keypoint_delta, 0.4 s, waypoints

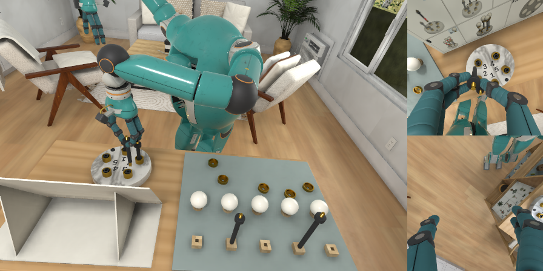R -425 321 1015, 0 100 0, 65 0 -76, 126, tips 0 -75 146, 12 74 147, -12 74 147. L -183 454 532, 1 100 1, -91 1 42, 15, tips 0 16 144, 12 -16 146, -12 -16 146. Base. Camera 646, 6 62 78, 100 -10 0

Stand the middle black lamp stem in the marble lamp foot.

R500500500 L487514502512500493486500505t500487495i500511497m500511496 B500500500
